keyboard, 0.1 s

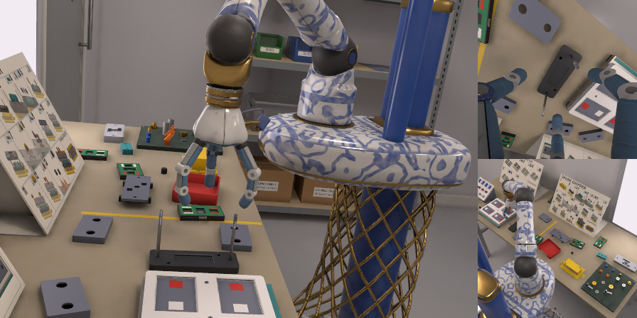R -7 308 826, 0 100 0, 16 0 -99, 94, tips 0 -55 146, 48 27 147, -47 27 147. Base. Camera 426, 3 29 96, 99 -12 0

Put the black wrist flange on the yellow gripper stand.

> a3 f1 s5
